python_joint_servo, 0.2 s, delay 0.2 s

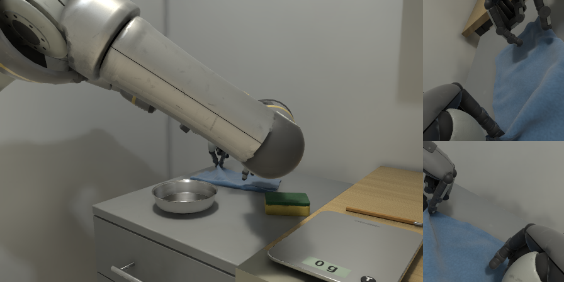R joints 72 39 -56 90 -132 49 -136, 735 -125 759, -3 36 -93, 100 10 1, 18, tips 13 18 104, 12 61 105, 5 36 62, -8 33 53, -18 33 48. L joints 107 19 -106 63 91 -29 -12, 785 11 751, 9 3 -100, -58 81 -2, 0, tips 10 -32 105, 14 -42 105, 5 -38 53, -8 -36 47, -18 -35 43. Torso joints 146. Camera -64 -654 1046, 76 62 -20, 63 -77 0
right.servo_j([1.261, 0.684, -0.975, 1.565, -2.301, 0.851, -2.375])
right.gripper.move(0.018)
right.move_thumb(0.013, 0.018, 0.104)
right.move_index(0.012, 0.061, 0.105)
right.move_middle(0.005, 0.036, 0.062)
right.move_ring(-0.008, 0.033, 0.053)
right.move_little(-0.018, 0.033, 0.048)
left.servo_j([1.862, 0.331, -1.849, 1.105, 1.588, -0.505, -0.204])
left.gripper.move(0.000)
left.move_thumb(0.010, -0.032, 0.105)
left.move_index(0.014, -0.042, 0.105)
left.move_middle(0.005, -0.038, 0.053)
left.move_ring(-0.008, -0.036, 0.047)
left.move_little(-0.018, -0.035, 0.043)
torso.move(0.146)

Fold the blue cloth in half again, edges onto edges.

right.servo_j([1.191, 0.626, -0.901, 1.592, -2.604, 0.928, -2.001])
right.gripper.move(0.021)
right.move_thumb(0.013, 0.015, 0.104)
right.move_index(0.013, 0.063, 0.105)
right.move_ring(-0.008, 0.033, 0.055)
right.move_little(-0.018, 0.033, 0.049)
left.servo_j([1.846, 0.358, -1.834, 1.132, 1.577, -0.451, -0.208])
left.move_thumb(0.013, -0.048, 0.100)
left.move_index(0.016, -0.029, 0.099)
left.move_middle(0.006, -0.037, 0.053)
left.move_ring(-0.009, -0.035, 0.047)
